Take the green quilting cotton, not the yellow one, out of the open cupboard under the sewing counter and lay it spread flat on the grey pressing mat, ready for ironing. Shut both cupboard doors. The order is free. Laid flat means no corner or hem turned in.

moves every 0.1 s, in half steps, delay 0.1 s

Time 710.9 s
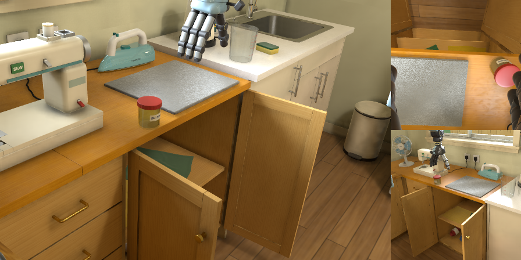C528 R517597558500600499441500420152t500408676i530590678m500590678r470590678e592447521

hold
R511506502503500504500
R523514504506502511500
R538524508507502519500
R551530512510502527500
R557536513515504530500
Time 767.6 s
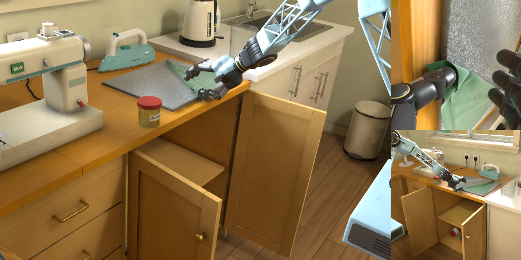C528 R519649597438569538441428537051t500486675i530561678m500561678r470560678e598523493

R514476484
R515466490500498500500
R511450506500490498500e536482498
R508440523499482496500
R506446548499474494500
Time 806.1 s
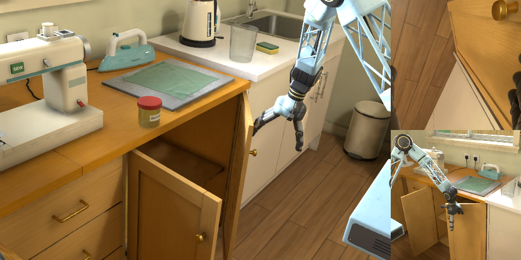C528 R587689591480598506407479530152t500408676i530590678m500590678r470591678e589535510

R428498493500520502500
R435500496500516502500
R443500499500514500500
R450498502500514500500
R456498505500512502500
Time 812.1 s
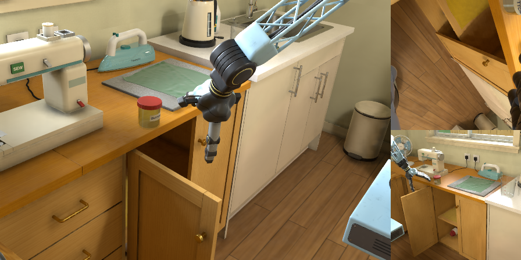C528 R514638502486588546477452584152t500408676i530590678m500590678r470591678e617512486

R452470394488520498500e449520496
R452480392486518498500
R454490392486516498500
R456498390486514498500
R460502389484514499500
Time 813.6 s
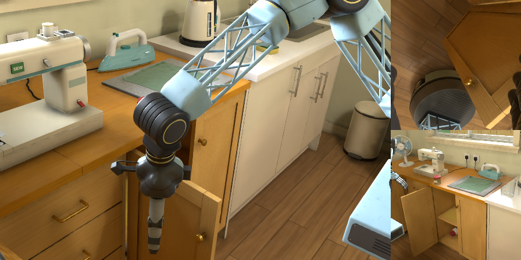C528 R492667439501597523503477597152t500408676i530590678m500590678r470591678e573539477

R510582509e468534517
R515570516e480524513
R516552514e489514508
R512534512e493508505
R508520509
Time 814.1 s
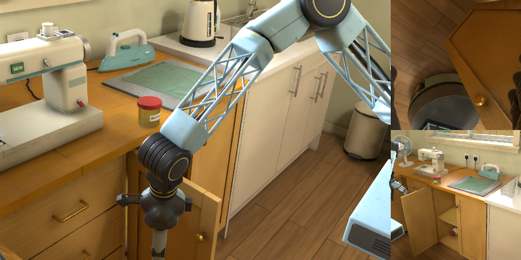C528 R496686442501597522503478597152t500408676i530590678m500590678r470591678e567545479

hold
hold
R515500516500496500500
R533500531500492500500
R550498547500490500500
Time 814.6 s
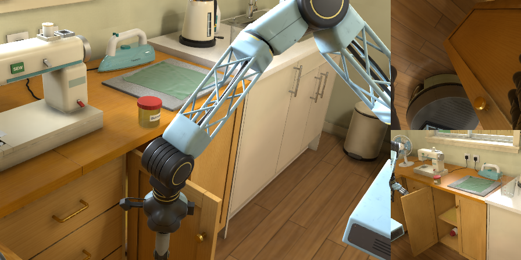C528 R498688445500597522501478597152t500408676i530590678m500590678r470591678e569543481

R560498555500486500500e544462531
R563500563500484500500e547464537
R562500567500484500500e546464535
R558498570500482500500e546466533
R554498572500480500500e546468533
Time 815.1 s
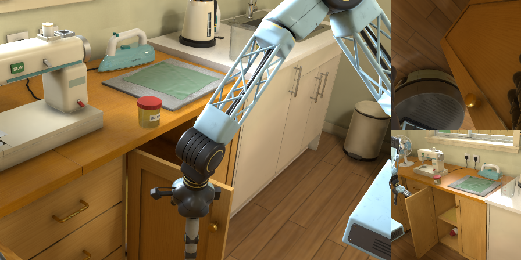C528 R514688461496597522487478597152t500408676i530590678m500590678r470590678e582533490

R551500575500480498500e546474533
R547500575500480498500e544478533
R541500580502480500500e542480534
R536500583502480500500
R528500585500478498500
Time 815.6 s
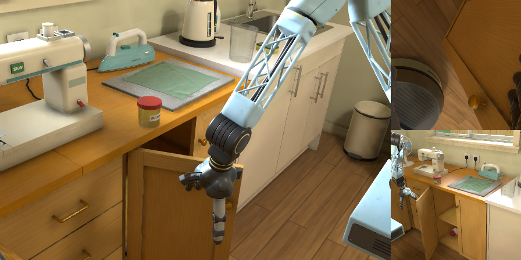C528 R527688482492597521468477592152t500408676i530590678m500590678r470590678e594527499

R524500585500478498500
R516500589500480500500
R511500589500480500500e532498547
R503500591502478500500e531504554
R498500589502478500500
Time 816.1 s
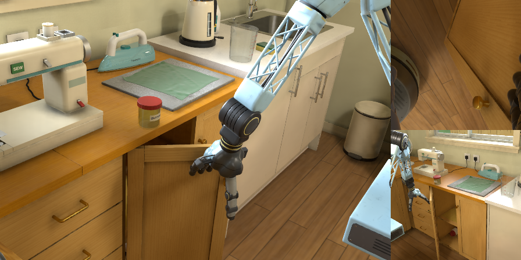C528 R531688506488598519449478583152t500408676i530590678m500590678r470590678e603526512

R491500584500480500500
R488498577500480500500
R485500569500482502500
R486500561500486502500
R484500553502488500500
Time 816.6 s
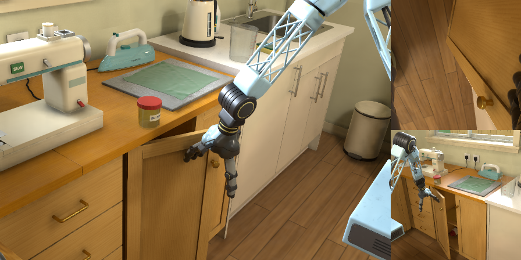C528 R528688527484597516434478572152t500408676i530590678m500590678r470590678e609529525

R485500545502488500500e510518539
R482500539500488500500e510518539
R484498537500490500500e507514531
R483500531500490502500
R486500529500492502500
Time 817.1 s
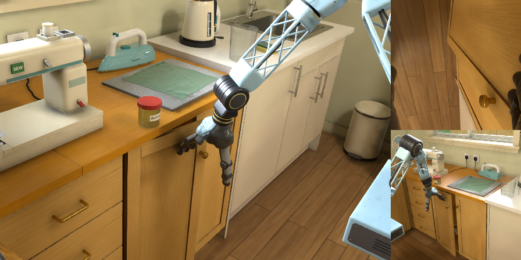C528 R523688538483597514426478564152t500408676i530590678m500590678r470590678e611534534

R488500526500492500500
R487500522500492500500
R489500518500494500500
R492500511500496500500
R495500505
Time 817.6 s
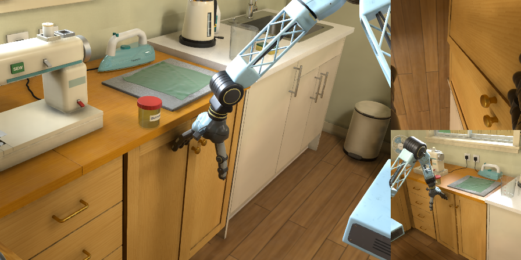C528 R520688544482598513422478558152t500408676i530590678m500590678r470590678e612537539

hold
hold
R515492490
R531484479
R545476466e532466471
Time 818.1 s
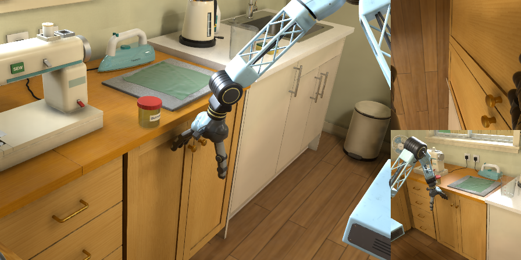C528 R521687543482597513422478558152t500408676i530590678m500590678r470590678e614534537

R554474459e539460465
R560470456e542456459
R558470456e536452446
R547478466e525460443
R532484474e520472460
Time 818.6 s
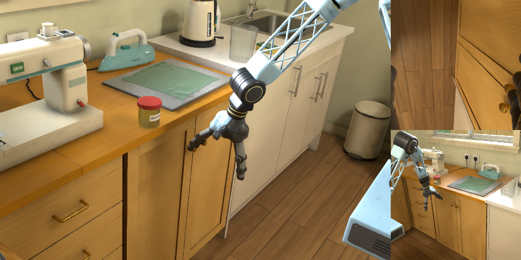C528 R536680532481597514422477558152t500408676i530590678m500590678r470590678e623522523

R518492487e512488484
Re504496499
hold
hold
R500500498
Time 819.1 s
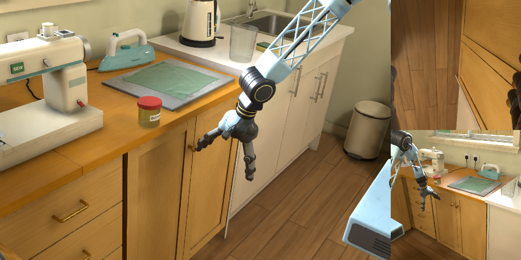C528 R539678530482597513422477558152t500408676i530590678m500590678r470590678e625520521

hold
hold
hold
hold
hold
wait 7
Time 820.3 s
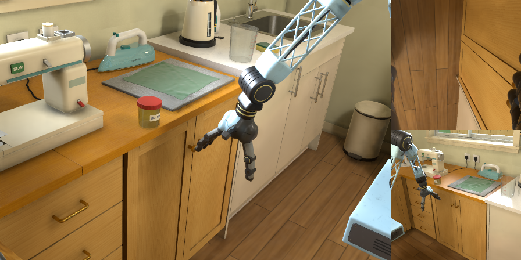C528 R539678530482597513422478558152t500408676i530590678m500590678r470590678e624520521

hold
hold
hold
hold
hold
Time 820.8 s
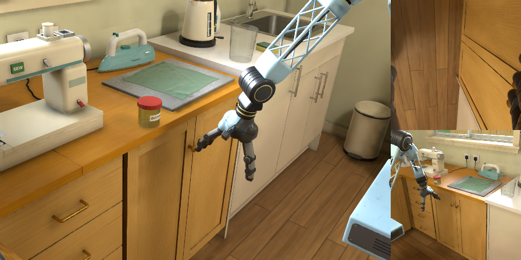C528 R539678530482597513422478558152t500408676i530590678m500590678r470590678e624520521

done
